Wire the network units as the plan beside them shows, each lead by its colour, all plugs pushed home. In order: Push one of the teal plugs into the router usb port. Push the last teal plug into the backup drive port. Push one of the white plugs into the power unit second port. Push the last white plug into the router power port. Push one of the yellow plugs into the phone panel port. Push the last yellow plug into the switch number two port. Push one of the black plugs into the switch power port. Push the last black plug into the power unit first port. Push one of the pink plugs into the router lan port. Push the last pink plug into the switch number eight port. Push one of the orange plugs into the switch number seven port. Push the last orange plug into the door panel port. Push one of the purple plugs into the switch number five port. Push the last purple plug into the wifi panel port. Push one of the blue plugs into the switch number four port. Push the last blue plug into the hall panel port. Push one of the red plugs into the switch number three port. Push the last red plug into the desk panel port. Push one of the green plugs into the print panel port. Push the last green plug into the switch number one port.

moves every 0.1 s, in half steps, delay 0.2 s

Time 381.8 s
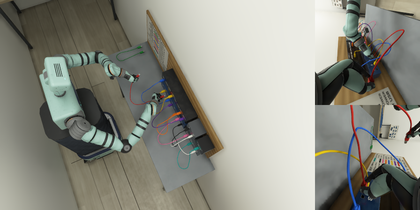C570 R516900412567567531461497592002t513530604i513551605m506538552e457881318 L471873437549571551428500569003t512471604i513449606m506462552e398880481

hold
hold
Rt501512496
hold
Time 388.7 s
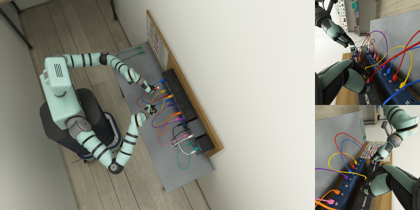C570 R506860371570571505494499600000t513532604i514546605m505536562e448848283 L505868414564571531455502589002t510470603i514450605m506462552e415860466

L532500521
L517498512500500498500
L503496506t504478490i504521490
Lt502485495i502514495
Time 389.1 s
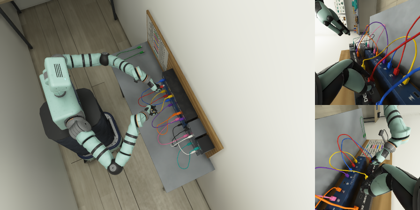C570 R506860370570571504495499600000t513531605i514547605m505536563e448848283 L514870418564571531455502589002t514471604i513450605m506462552e417857463

Lt502489496i502511496
hold
Lt501488496
hold
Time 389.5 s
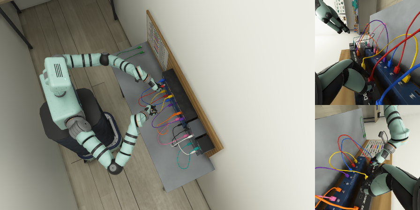C570 R506860370570571504495499600000t513532605i514547605m505536563e448848283 L514870418565570531455503589003t515471604i513449605m506462552e417857464

hold
hold
hold
hold
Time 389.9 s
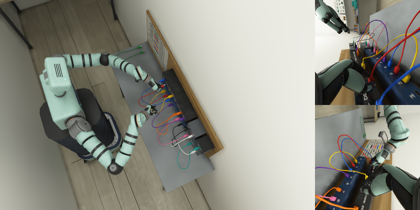C570 R506860370570571504495499600000t513532605i514547605m505536563e448848283 L514870418565570531455503589003t515471604i513449605m506462552e417857464

L496496502500506504500
L498496502501510508500
L498496504501510510500
L498498504501512512500t499488496
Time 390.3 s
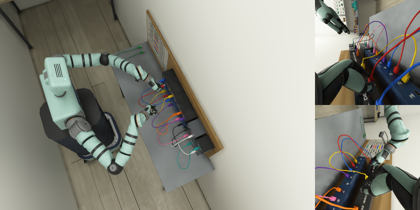C570 R506860370570571504495500600000t513532605i514547605m505536563e448848283 L514870418564572528458501591003t515471604i513449605m506462552e417856463

L498498504501512512500
L498496502501510510500
L502496504501508508500
L507496505
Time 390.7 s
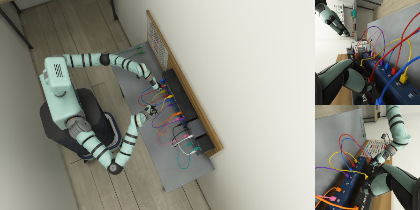C570 R506860370570571504495499600000t513532605i514547605m505536563e448848283 L515871419559577524466497594003t513471604i513449605m506462552e419853461

L507498507
L505496508
L505496508t500485495i502514495
Lt500483494i502517494
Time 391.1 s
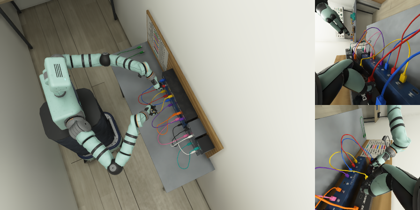C570 R506860370570571504495499600000t513532605i514547605m505536563e448848283 L516870419558578523468496595003t514471604i514449605m506462552e419851459

Lt501480492i503519492
Lt501478491i504521491
Lt501475489i504523489
R500498502 Lt501474488i504524489
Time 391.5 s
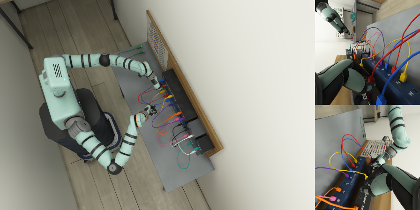C570 R506860370570571504495499600000t513532605i514547605m505536563e449848283 L516870419558578523468496595003t514471604i513450605m506462552e420850458

hold
hold
hold
hold
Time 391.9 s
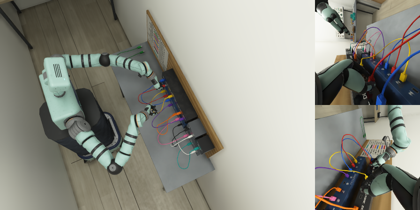C570 R506860370570571504495499600000t513532605i514547605m505536563e449848283 L516870420558578523468496595002t515471604i515450605m506462552e420850458

hold
hold
L496500500
L492500499
L488498497500500500500
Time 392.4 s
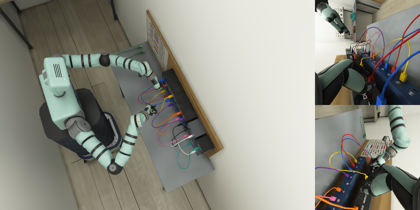C570 R506860370570571504495499600000t513532605i514547605m505536563e449848283 L516870419558578523468496595002t514471604i515450605m506462552e419851459

L483496496i504525488
L486496497t503482493i502519492
L490496499t503490497i501512496
hold
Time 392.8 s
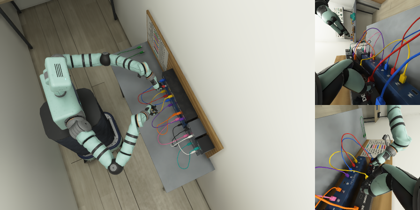C570 R506860371570571504495500600000t513532605i514547605m505536563e448848283 L515871419558578523468496595002t511470604i513449606m506462552e419852461

hold
Lt502488496
hold
hold
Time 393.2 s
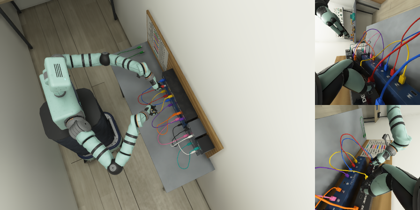C570 R506860370570571504495499600000t513532605i514547605m505536563e448848283 L514871418558578523468496595003t513472604i513449606m506462552e419852461

hold
L496494502
hold
hold
hold
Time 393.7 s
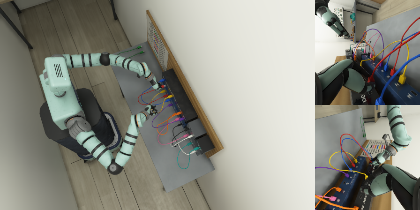C570 R506860370570571504495499600000t513532605i514547605m505536563e448848283 L514870419558578523468496595003t513471604i513449606m506462552e419852461

L496496500496496500500
L498496500490492501500
L498496502488490499500
L500496502490490499500
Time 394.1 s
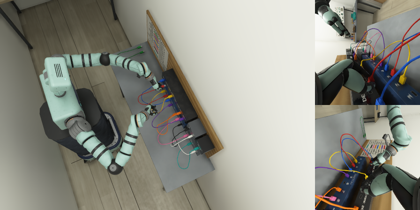C570 R506860370570571504495499600000t513532605i514547605m505536563e448848283 L515870419557579522465499594003t513471604i513449606m506462552e419852461

L502496504492494501500
L507496505496496500500
L509496505
L507496505
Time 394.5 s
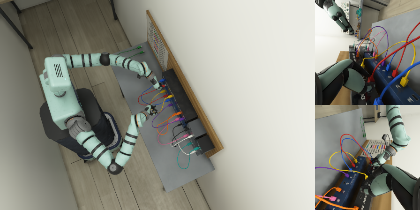C570 R506860370570571504495500600000t513532605i514547605m505536563e448848283 L516870419556580520460504592003t513471604i513449606m506462552e419852460

hold
L498498504t500487495i502513495
Lt500484494i503516494
Lt500482493i503518493
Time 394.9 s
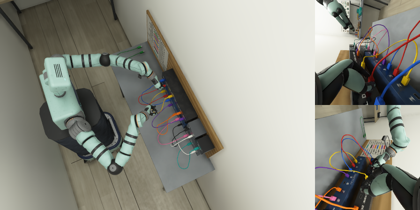C570 R506860370570571504495499600000t513532605i514547605m505536563e448848283 L517870419556580521460504592003t514471604i513449606m506462552e419852459

Lt501480492i504521491
Lt501477490i504523489
Lt502475489i505525488
L500498504t503472487i506528486
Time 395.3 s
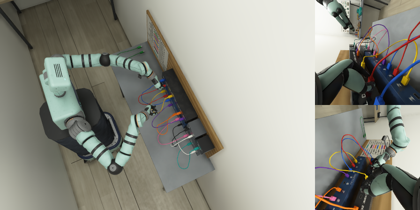C570 R506860370570571504495499600000t513532605i514547605m505536563e448848283 L517870419556580521460504592002t513471604i513449605m506462552e419852459

L505498506t503470485i506530484
L507498507t503470484i506530483
L509496509
L513496511
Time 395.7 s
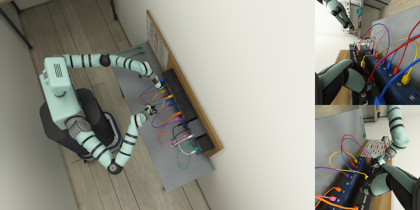C570 R506860370570571504495499600000t513532605i514547605m505536563e448848283 L518870420556580521460504592002t514470604i513449605m506462552e420851458

L517498512i506531483
L520500516
hold
hold
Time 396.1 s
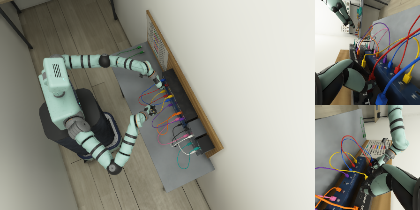C570 R505860370570571504495499600000t513532605i514547605m505536563e449848283 L520870420556580520460504592001t519469603i514449605m506462552e420848454

L505502508t498472485i506531482
L496504504
L496502504
L498500504
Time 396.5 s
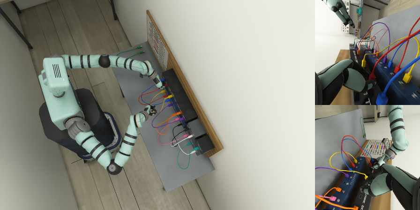C570 R506860370570571504495499600000t513532605i514547605m505536563e449848283 L519870420556580521460504592001t518469603i513449605m506462552e420849456

hold
hold
hold
hold
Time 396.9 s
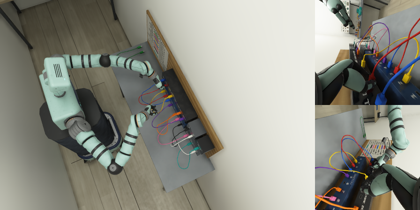C570 R506860370570571504495499600000t513532605i514547605m505536563e449848283 L519870420556580521460504592001t518470603i513449605m506462552e420850457

L505498508t500469483i507533480
L509498509t501469482
L513500511
L515500512i507534479
L520500514
